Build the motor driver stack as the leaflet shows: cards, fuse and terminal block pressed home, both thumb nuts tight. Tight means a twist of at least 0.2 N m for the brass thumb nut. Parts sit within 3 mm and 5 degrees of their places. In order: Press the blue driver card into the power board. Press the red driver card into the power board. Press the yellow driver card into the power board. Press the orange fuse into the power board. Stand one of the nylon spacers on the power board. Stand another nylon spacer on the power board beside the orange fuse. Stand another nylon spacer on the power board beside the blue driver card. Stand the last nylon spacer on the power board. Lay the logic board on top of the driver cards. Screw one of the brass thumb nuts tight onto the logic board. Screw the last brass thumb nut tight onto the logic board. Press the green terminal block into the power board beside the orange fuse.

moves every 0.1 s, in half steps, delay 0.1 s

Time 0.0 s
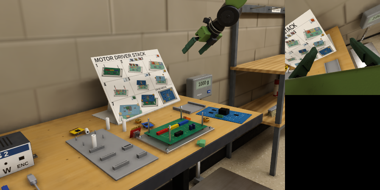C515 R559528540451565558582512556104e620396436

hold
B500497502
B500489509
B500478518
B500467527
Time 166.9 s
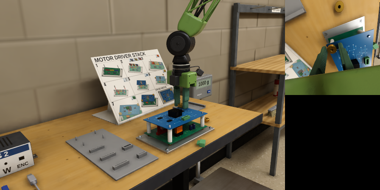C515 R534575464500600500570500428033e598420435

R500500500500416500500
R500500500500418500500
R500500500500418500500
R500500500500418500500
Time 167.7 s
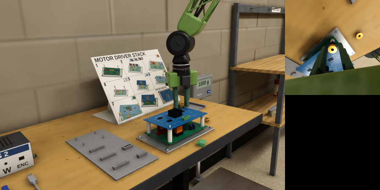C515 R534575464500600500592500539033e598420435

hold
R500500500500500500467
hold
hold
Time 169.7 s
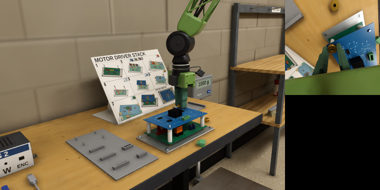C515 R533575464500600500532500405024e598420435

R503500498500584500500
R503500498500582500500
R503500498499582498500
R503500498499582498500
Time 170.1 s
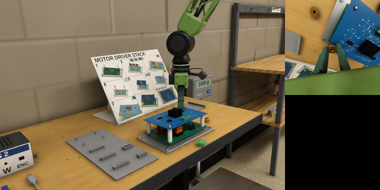C515 R533575464499600500472500404024e598420435

R503498498499582498500
R502498496500582500500
R502498496500584500500
R502500496500584500500
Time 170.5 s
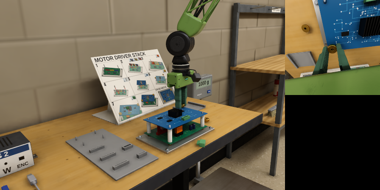C515 R534575465500600501422500438024e598420435

R502500496497582500500
R502500496497582500500
R502500496500582500500
R502500496500582500500
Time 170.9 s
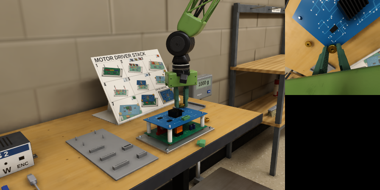C515 R534575465500600500400500494024e598420436

R499500496500582500500
R499500496498582501500
R499500496498582501500
R499500496500582500500
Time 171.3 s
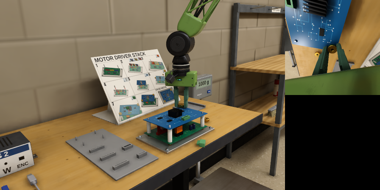C515 R534575465500600500415500552024e598420436

R499500496500582500500
R499500496498584501500
R498498497498584501500
R498498497500582500500
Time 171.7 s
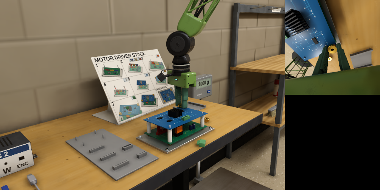C515 R534575464500600500461500592024e598420436

R498498497500582500500
R498500497500578500510
R499498498500552500509
hold
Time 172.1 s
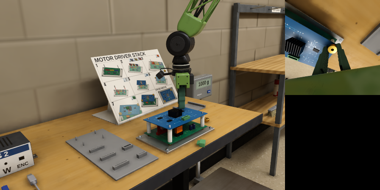C515 R534575464501600500516500599032e598420435

R500500500
R500502500500496500500
R500500500500470500500
R500500500500438500500
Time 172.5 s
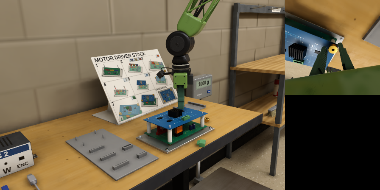C515 R534575464501600500517500599034e598420435

R500500500500420500500
R500500500500418500500
R500500500498418501500
R500500500498418501500
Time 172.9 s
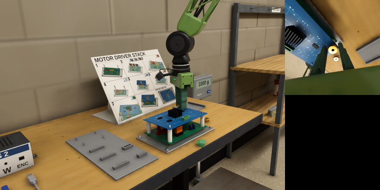C515 R534575464500600500461500592034e598420435

R500500500500418500500
R500500500500416500500
R500500500500416500500
R500500500500418500500
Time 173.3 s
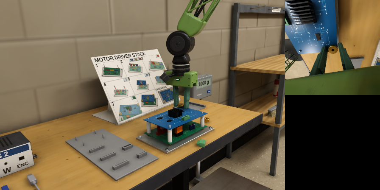C515 R534575464500600500415500553034e598420435

R500500500500418500500
R500500500500418500500
R500500500500418500500
R500500500500418500500
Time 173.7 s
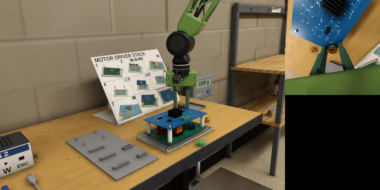C515 R534575464500600500400500495034e598420435

R500500500500418500500
R500500500500418500500
R500500500500418500500
R500500500500418500500
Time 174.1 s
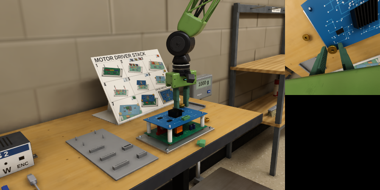C515 R534575464500600500421500438034e598420435

R500500500500418500500
R500498500500416500500
R500500500500416500500
R500500500500418500500
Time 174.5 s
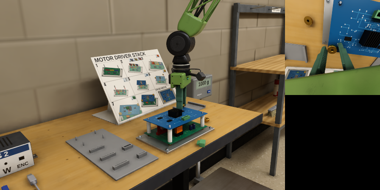C515 R534575464500600500471500404034e598420435

R500500500500418500500
R500500500500418500500
R500500500500418500500
R500500500500418500500
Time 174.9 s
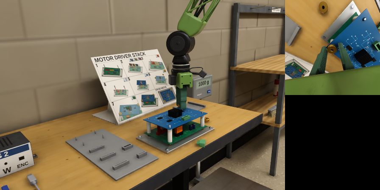C515 R534575464500600500531500405034e598420435

R500500500500418500500
R500500500500418500500
R500500500500418500500
R500500500500418500500
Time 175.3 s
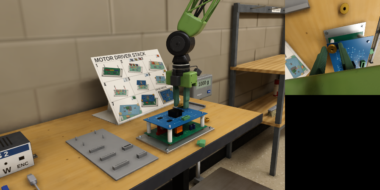C515 R534575464500600500580500440034e598420436

R500500500500416500500
R500500500500416500500
R500500500500418500500
R500500500500418500500
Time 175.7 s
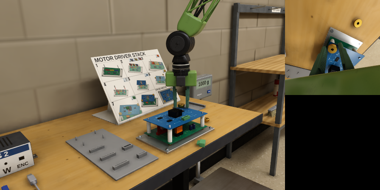C515 R534575464500600500600500497034e598420436

R500500500500420500500
R500500500500446500500
R500500500500478500500
hold
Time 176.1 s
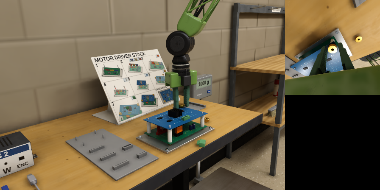C515 R534575464500600500590500543034e598420435

R500500500500500500467
hold
hold
hold
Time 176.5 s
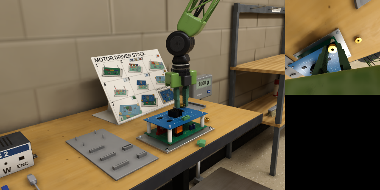C515 R534575464500600500590500543025e598420436

hold
hold
R500500500500534500500
R500500500500568500500
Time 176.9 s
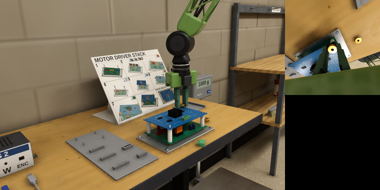C515 R534575464500600500594500535024e598420436

R500500500500580500500
R500500500500582500500
R500500500500582500500
R500500500500582500500
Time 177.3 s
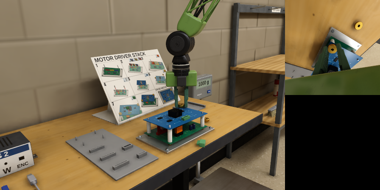C515 R534575464500600500597500475024e598420436

R502500499500582500500
R502500499502582499500
R502500499502582499500
R502500499500582500500
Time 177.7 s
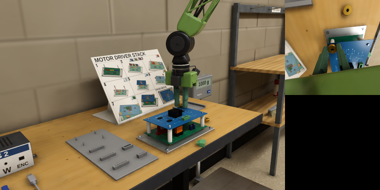C515 R534575464500600500566500425024e598420435

R502500499500582500500
R502500499500580500500
R502500499500580500500
R502500499500582500500
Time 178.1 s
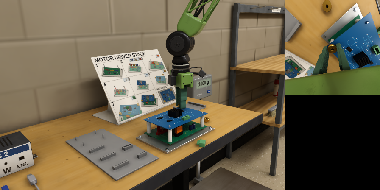C515 R534575464500600500512500401024e598420435

R502500499500582500500
R502500499500582500500
R502500499500582500500
R503500498500582500500
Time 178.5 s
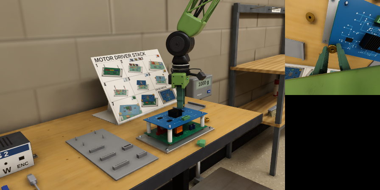C515 R534575464500600500453500412024e598420436

R502500496500582500500
R502500496500582500500
R502500496500582500500
R502500496500582500500
